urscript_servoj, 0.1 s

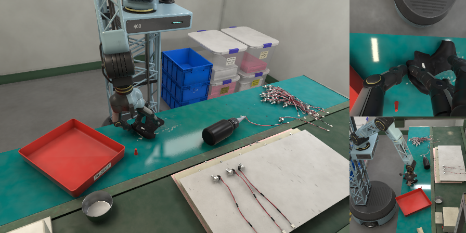R joints 39 48 14 117 -17 25 -102, 528 -225 37, -11 12 -99, 2 99 12, 0, tips 0 -12 176, 30 95 176, 0 10 179, -30 95 176. Torso joints 555. Camera 1224 -439 633, -69 40 -61, 46 88 6
servoj([0.6783, 0.8427, 0.2379, 2.0460, -0.2937, 0.4400, -1.7885])
rq_move(255)
set_thumb([0.000, -0.012, 0.176])
set_index([0.030, 0.095, 0.176])
set_middle([0.000, 0.010, 0.179])
set_ring([-0.030, 0.095, 0.176])
set_torso([0.555])

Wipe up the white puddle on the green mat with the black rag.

servoj([0.6623, 0.8101, 0.2171, 2.0691, -0.3115, 0.4077, -1.7771])
set_thumb([0.000, 0.002, 0.170])
set_index([0.030, 0.096, 0.176])
set_middle([0.000, -0.012, 0.168])
set_ring([-0.030, 0.096, 0.176])
